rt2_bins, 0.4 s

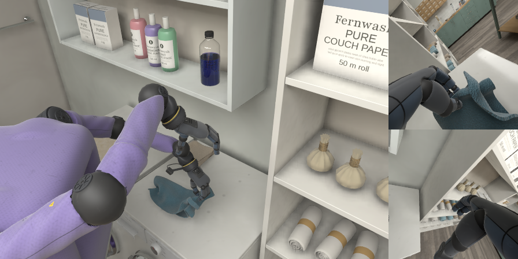R 490 73 510, 0 0 -100, 100 0 0, 83, tips 17 -11 104, 26 92 107, 7 92 107. L 493 279 116, 0 -3 -100, -75 66 -2, 5, tips 16 -25 106, 26 -46 107, 7 -46 107. Camera 478 -628 1062, 1 82 -57, 100 -4 -5

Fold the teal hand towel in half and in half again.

0 128 128 128 128 128 128 0 128 128 128 128 128 128 128 128 128 149 107 101 129 128 121 255 128 128 128 128 128 128 128 128 128
